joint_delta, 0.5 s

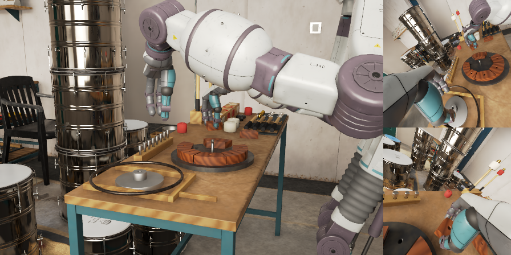R joints 18 5 -33 116 -32 -107 68, 523 -63 94, 0 -1 -100, 69 -73 0, 46, tips 21 26 153, 29 92 154, 5 93 154. L joints 10 47 10 115 73 -81 -35, 520 401 215, 0 -1 -100, -64 76 0, 50, tips 21 -23 153, 29 -93 154, 6 -93 154. Torso joints 540. Camera 103 1283 390, 34 -91 -22, -94 -35 1

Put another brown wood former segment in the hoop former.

R479569466561594583395485t502522495i500485497m500492498 L501500500500500500500501t500500500i500501500m500500500
